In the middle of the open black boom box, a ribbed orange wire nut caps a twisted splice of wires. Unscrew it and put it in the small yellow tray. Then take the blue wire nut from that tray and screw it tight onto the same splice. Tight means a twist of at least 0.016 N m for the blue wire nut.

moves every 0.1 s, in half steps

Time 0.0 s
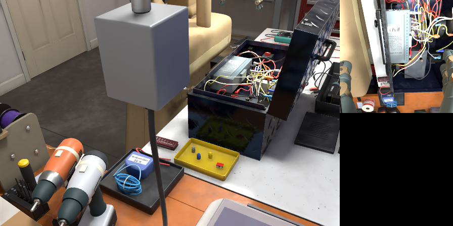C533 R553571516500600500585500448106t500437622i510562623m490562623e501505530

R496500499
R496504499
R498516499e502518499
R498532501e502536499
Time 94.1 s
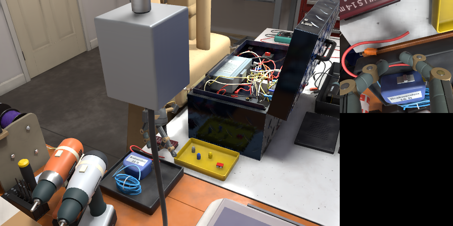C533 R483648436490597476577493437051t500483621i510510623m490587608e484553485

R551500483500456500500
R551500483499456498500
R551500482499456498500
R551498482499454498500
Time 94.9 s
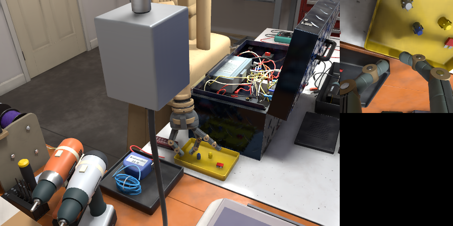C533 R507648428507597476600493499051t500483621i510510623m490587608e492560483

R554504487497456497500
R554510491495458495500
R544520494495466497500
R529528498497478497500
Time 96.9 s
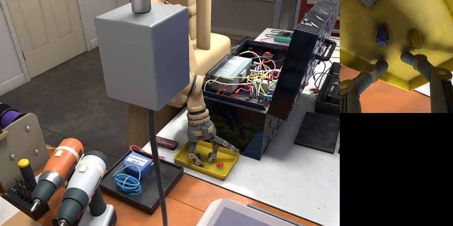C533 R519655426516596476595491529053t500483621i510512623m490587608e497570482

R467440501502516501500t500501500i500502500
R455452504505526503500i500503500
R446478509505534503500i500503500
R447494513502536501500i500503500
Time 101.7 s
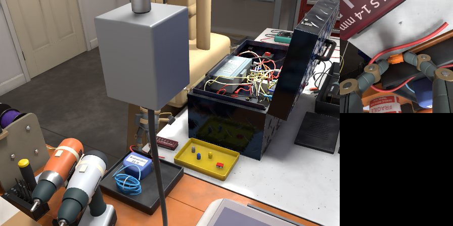C533 R473656441477592467556485418054t500483623i510515623m490587608e484556483

Ri500498500
Ri500498500
Rt500501500i500498500
Ri500498500
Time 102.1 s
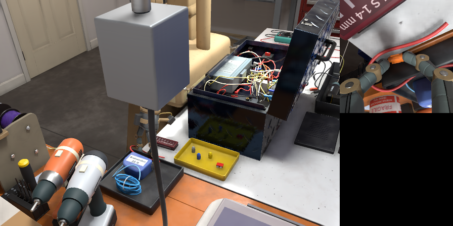C533 R473656441477592467556485418052t500484623i510514623m490587608e484556483

Ri500498500
R499498498i500497500
R499490498
R502478499
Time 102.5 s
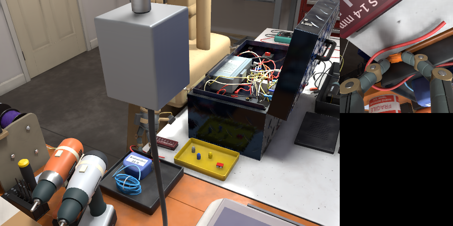C533 R473655440477592467556485418051t500485623i510512623m490587608e484556483

R508468500
R515470494504496499500
R520482488508488498500
R521492488510482497500
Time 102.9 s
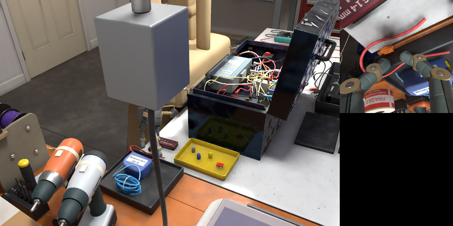C533 R476649439479593469559487420050t500485623i510511623m490587608e485552485

R521496486511480495500
R523496485511480495500
R524496489509478495500
R524496489507478496500
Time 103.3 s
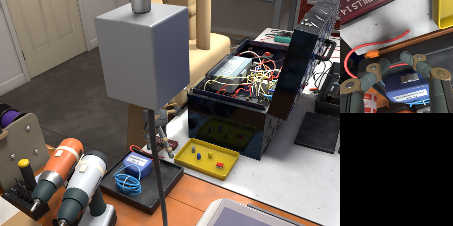C533 R482649436486595474570491429050t500485623i510511623m490587608e486553485

R523496487508478498500
R532498487506472498500
R542500486501462498500
R548500486499456498500
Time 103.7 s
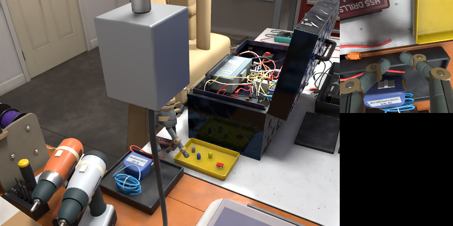C533 R490648433493597475584492446050t500485623i510511623m490587608e488555484

R552500485500454500500
R551500483500454500500
R551500483499454498500
R551500483499452498500
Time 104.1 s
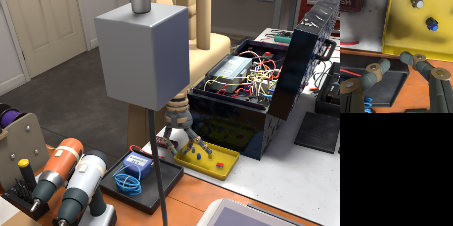C533 R500648430500597474596493473050t500485623i510511623m490587608e492558484

R550500484499452498500
R550502486499454498500
R551506488497454497500
R545514491495458497500
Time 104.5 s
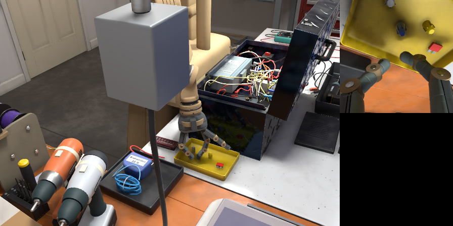C533 R514649427511596476599492513050t500485623i510511623m490587608e495563483

R536524496495468497500
R522528498497480497500
R508526500
R500518500498498499500
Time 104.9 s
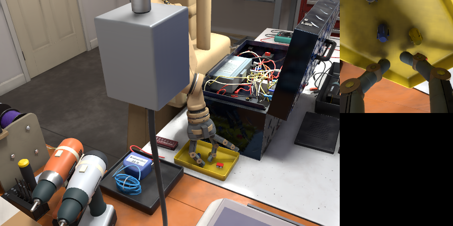C533 R519655426516596476595491529050t500485623i510511623m490587608e497570482

R498508501
R497502503500500500500
hold
hold
Rt500498500i500502500
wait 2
Rt500498500
Ri500502500
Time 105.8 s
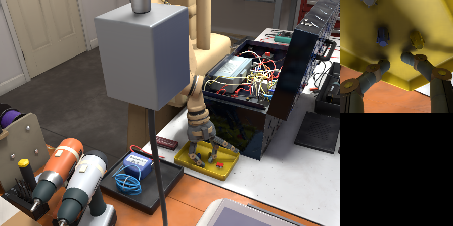C533 R519656426516596476595491530051t500485622i510513623m490587608e497570482

Rt500498500
Rt500498500
R498500501
Rt500497500i500502500
hold
Rt500497500
Rt500497500i500502499
R496494499t500495501i500503500
R484468500502506499500t500494501i500503500
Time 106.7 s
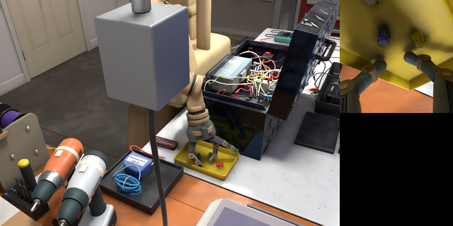C533 R519654426516596476595491529058t500480622i510516623m490587608e497570482

R471444502502514501500t500498501i500504501
R458454506505524503500t500501499
R448476508505532503500t500503499
R449492510502536501500
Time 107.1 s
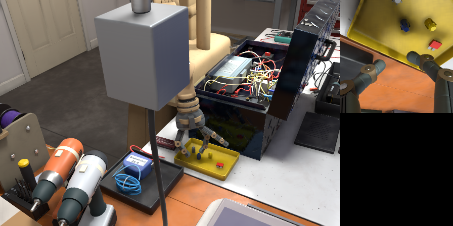C533 R509646427510596476599492510059t500480622i510519623m490587608e493561483

R452498514502536499500t500502500
R452498515500536500500t500501500
R453498517501536502500
R455498517501536502500
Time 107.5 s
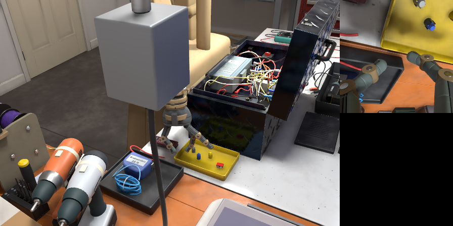C533 R501646430504597474599492486058t500481622i510519623m490587608e490556484

R454498515500536500500
R454498515502536499500
R452498515502536501500
R452498515501536502500
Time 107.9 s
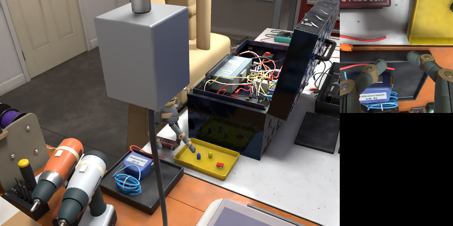C533 R489645433496597475590492456058t500481622i510519623m490587608e487553485

R454498515500536500500
R451502518496534501500
R450504520492532502500
R461504517492524502500
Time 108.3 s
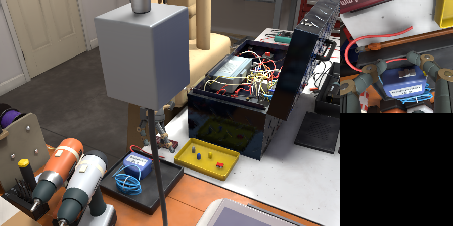C533 R479646437490596472576490436058t500481622i510519623m490587608e483550486

R474506511494514502500
R480506510494510502500
R480506510494510502500
R479506508494510502500
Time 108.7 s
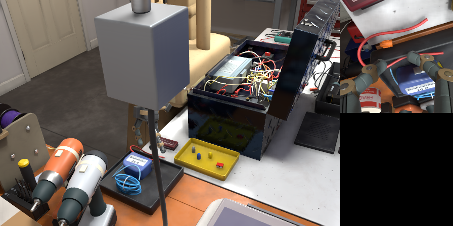C533 R474647439486594469571488431058t500481622i510519623m490587608e481550486

R482508509494508502500
R490520507496506501500
R495530504
R496528501
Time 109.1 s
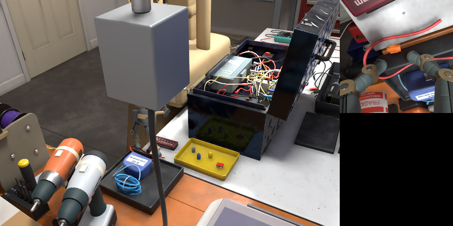C533 R473652440485593468569487429058t500481622i510519623m490587608e481552485

R496522499
R498518501498500501500
R500516500
R501510498
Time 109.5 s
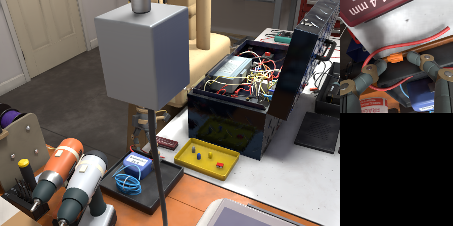C533 R473656440484593467569486429058t500481622i510519623m490587608e481556483

R505502496
R512500492
R518500489
R519500486
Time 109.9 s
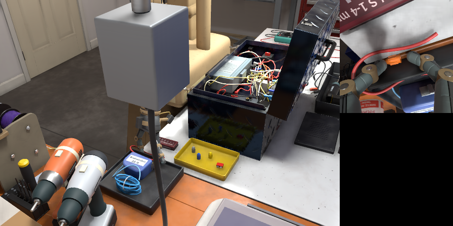C533 R476656438484593467569486429058t500481622i510519623m490587608e483557483

R519498486
R518500489
R520500488499500498500
R519500486
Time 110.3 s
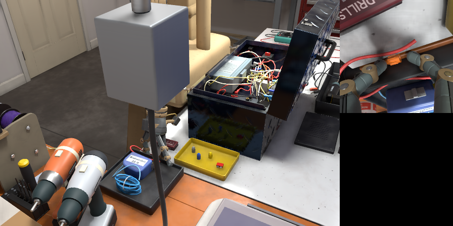C533 R480656435484593467568486428058t500481622i510519623m490587608e485558483

R520498488
R520498488
R517500487
R517500487
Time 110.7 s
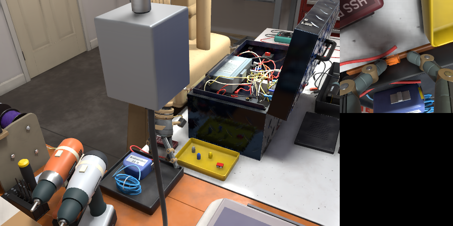C533 R484656433484593467568486428058t500481622i510519623m490587608e488560482

R518500489t500501500
R510500493t500501499
hold
Rt500501499
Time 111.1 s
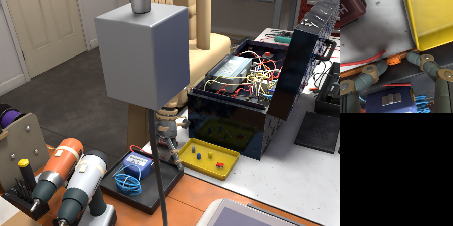C533 R487656431485593467568486428057t500482621i510519623m490587608e490561482

hold
Rt500500501
hold
hold
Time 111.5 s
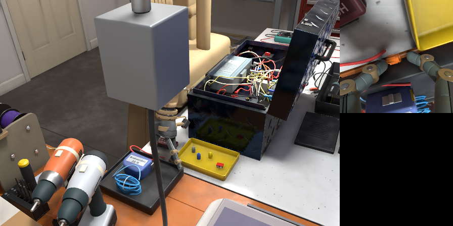C533 R487656431485593467568486428057t500482622i510519623m490587608e490561482

R497500503
R493502504502500499500
hold
hold
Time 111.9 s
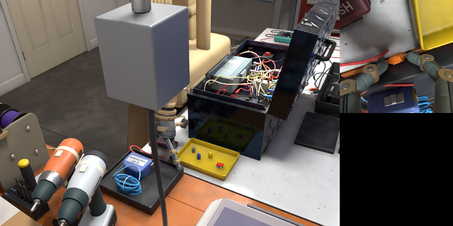C533 R486656431485593468568486428058t500481622i510519623m490587608e489561482

Rt500498500
hold
Rt500501499i500498500
Rt500504499
hold
Rt500503500i500497500
hold
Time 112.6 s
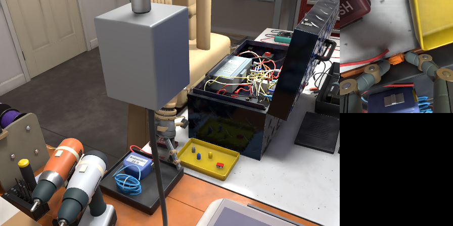C533 R486656431485593468568486428053t500485621i510517623m490587608e489561482

hold
Rt500501500
hold
hold
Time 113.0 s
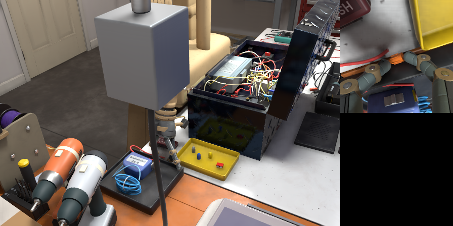C533 R486656431485593468568486428051t500486621i510515623m490587608e489561482

hold
hold
R499498502502486499500
R499498504503472497500
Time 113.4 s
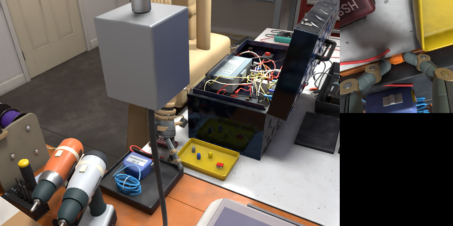C533 R487656432488594468573487433051t500486621i510515623m490587608e489561482

R499500504503472497500
R499500502503478497500
R499500502503482497500
R499500502503484497500
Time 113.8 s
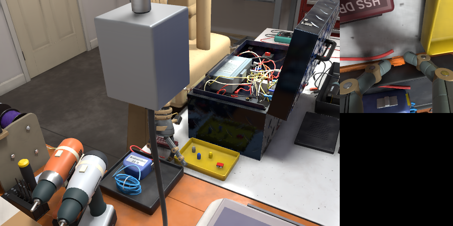C533 R487656432495595468583487446051t500486621i510515623m490587608e486560482

R499500502504482499500
R501500502504482499500
R501500502504482499500
R501498502504482499500
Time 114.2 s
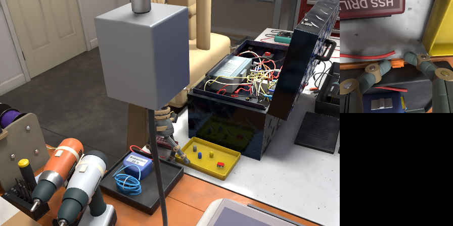C533 R487656433499596471590487457051t500486621i510515623m490587608e485560482

R501498502506476498500
R502500501506468498500
R505500503506464498500
R505500503504466499500
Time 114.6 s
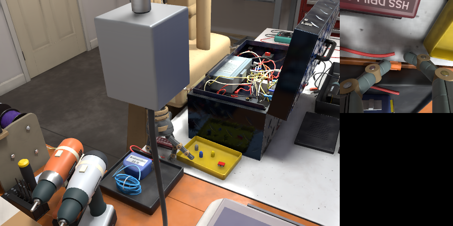C533 R488656433507597476597488479051t500486621i510515623m490587608e483561481

R503500503502478499500
hold
hold
hold
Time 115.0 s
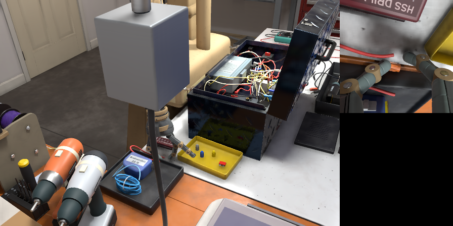C533 R489656433508597477598488485051t500486621i510514623m490587608e482561481

Rt500501499
R498498501t500499500
R494486502500502500500
R492476502500506500500t500499501
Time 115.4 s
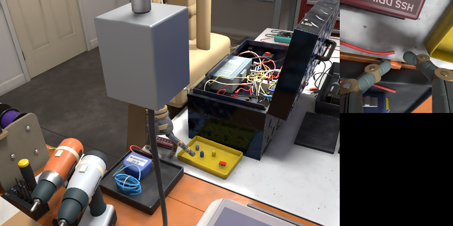C533 R488654433508597476598488484051t500486621i510515623m490587608e482560482

R492480500499516502500
R494492500495528505500
R496498501495528505500
R496500501497522505500
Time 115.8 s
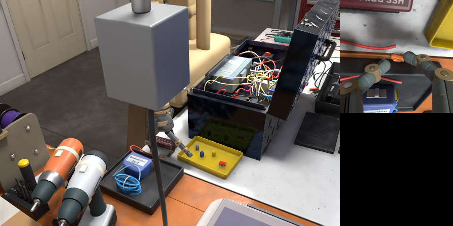C533 R487653433500596473594491467052t500485621i510515623m490587608e484557483

R496500501497520503500
R496498501497520503500
R494498500497526505500
R494498500495534505500
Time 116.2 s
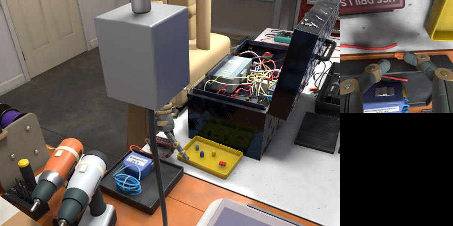C533 R486652433492596472587493451052t500485621i510515623m490587608e486557483

R496498499495536505500
R494498500495536505500
R493498498493536506500
R493502498495532505500
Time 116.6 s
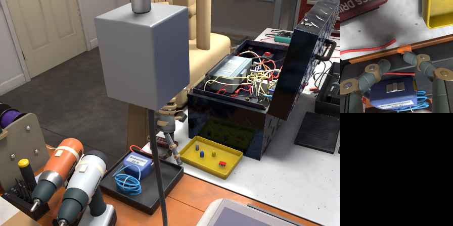C533 R485652433481594471573493432052t500485621i510515623m490587608e489558483

R493508498497520503500
R493512498
R496510499500502500500
hold
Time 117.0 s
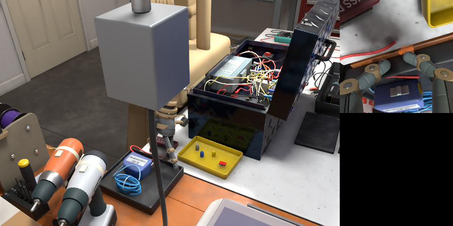C533 R484654432477593472566494425052t500485621i510515623m490587608e490560482

R501500498
R505500496
R505500496
R503500497
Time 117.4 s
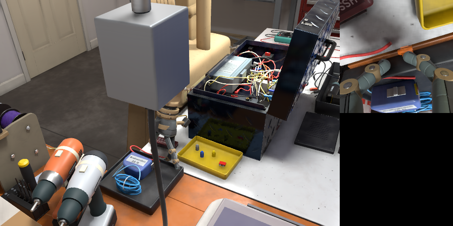C533 R486654432477593472566494425052t500485621i510515623m490587608e491561482

R505500496
R505500496
hold
hold
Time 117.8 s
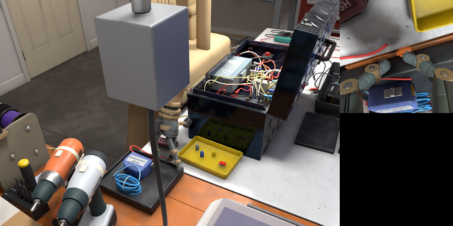C533 R487654431477593472566494425051t500485621i510514623m490587608e491562482

hold
hold
hold
R501500502501500502500
R502500506
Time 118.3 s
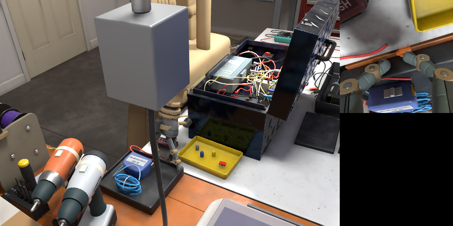C533 R487654431477593472566494425051t500485621i510514623m490587608e492562482

R502500508503500503500
R502500506
R504500505501500502500
R504500507501500504500
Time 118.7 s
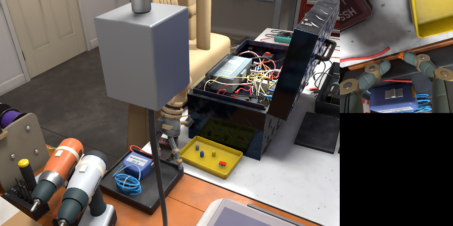C533 R488654432475593473566496425052t500485621i510515623m490587608e493562483

R502502508503500503500
R502502506
R501496504
R499492502
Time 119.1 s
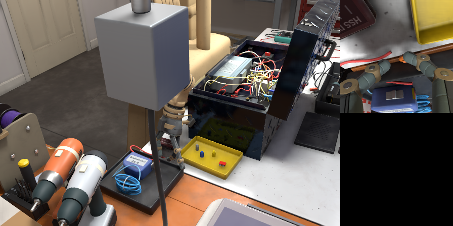C533 R488654434473593474567498425052t500485621i510515623m490587608e494562483

R495490497
R492492492499500498500
R490496488497500497500
R489498489496500495500
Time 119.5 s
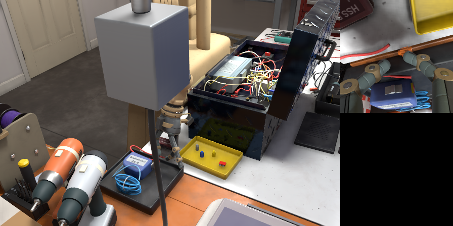C533 R487653432475593474567497425052t500485621i510515623m490587608e493561483

R492500492
hold
hold
hold
R497502503
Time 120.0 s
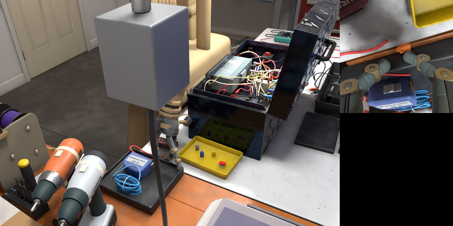C533 R487653431476593473567495426052t500485621i510515623m490587608e492561482

R497506503
R496508501
R498506501
R498502501
